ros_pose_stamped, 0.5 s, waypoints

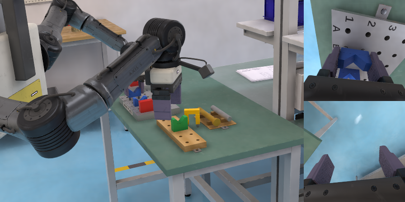R 576 -159 305, 0 0 -100, 0 -100 0, 94. L 217 634 62, 0 0 -100, 81 58 0, 56. Base. Camera 846 -1174 699, -27 90 -34, 96 27 -7
right_pose: {position: {x: 0.5760, y: -0.1593, z: 0.3051}, orientation: {x: 1.000, y: 0.000, z: 0.000, w: 0.000}}
right_gripper: {position: 0.0940}
left_pose: {position: {x: 0.2171, y: 0.6335, z: 0.0624}, orientation: {x: -0.458, y: -0.889, z: 0.000, w: 0.001}}
left_gripper: {position: 0.0556}
base: {forward: 0.0000, left: 0.0000, turn_left: 0.000}

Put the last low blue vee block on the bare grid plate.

left_pose: {position: {x: 0.2175, y: 0.6334, z: 0.0493}, orientation: {x: -0.458, y: -0.889, z: 0.000, w: 0.001}}
left_gripper: {position: 0.0436}
base: {forward: -0.0001, left: -0.0001, turn_left: 0.000}
